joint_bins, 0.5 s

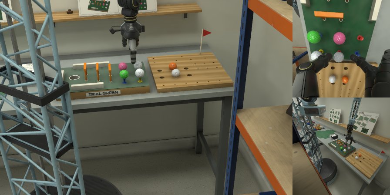R joints 8 69 0 120 -2 -9 -45, 510 -61 110, 0 0 -100, 78 63 0, 54, tips 0 -40 176, 30 124 157, 0 38 178, -30 122 160. Torso joints 894. Base. Camera -860 -1033 832, 73 48 -50, 53 -85 -3

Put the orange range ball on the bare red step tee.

153 133 131 82 113 169 119 92 128 128 128 128 128 127 128 128 128 128 128 128 128 128 128 128
